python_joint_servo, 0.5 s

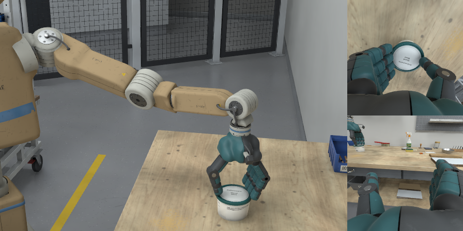R joints 14 32 71 119 -55 -3, 637 -272 73, 65 75 -7, 76 -66 2, 156, tips 0 -96 181, 43 93 184, 14 93 184, -14 93 184, -43 93 184. L joints 58 42 33 -151 99 -136, 634 551 95, -1 1 -100, -45 -89 -1, 73, tips 0 54 180, 43 -44 184, 14 -44 184, -14 -44 184, -43 -44 184. Torso joints 583. Camera 1555 -369 868, -74 55 -39, 59 81 1
right.servo_j([0.242, 0.552, 1.235, 2.076, -0.956, -0.049])
right.gripper.move(0.156)
right.move_thumb(0.000, -0.096, 0.181)
right.move_index(0.043, 0.093, 0.184)
right.move_middle(0.014, 0.093, 0.184)
right.move_ring(-0.014, 0.093, 0.184)
right.move_little(-0.043, 0.093, 0.184)
left.servo_j([1.007, 0.741, 0.580, -2.637, 1.726, -2.373])
left.gripper.move(0.073)
left.move_thumb(0.000, 0.054, 0.180)
left.move_index(0.043, -0.044, 0.184)
left.move_middle(0.014, -0.044, 0.184)
left.move_ring(-0.014, -0.044, 0.184)
left.move_little(-0.043, -0.044, 0.184)
torso.move(0.583)

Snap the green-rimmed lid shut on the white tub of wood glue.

right.servo_j([0.234, 0.555, 1.249, 2.078, -0.952, -0.046])
left.servo_j([0.992, 0.747, 0.614, -2.624, 1.745, -2.364])
left.gripper.move(0.058)
left.move_thumb(0.000, 0.041, 0.179)
left.move_index(0.043, -0.039, 0.183)
left.move_middle(0.014, -0.039, 0.183)
left.move_ring(-0.014, -0.039, 0.183)
left.move_little(-0.043, -0.039, 0.183)
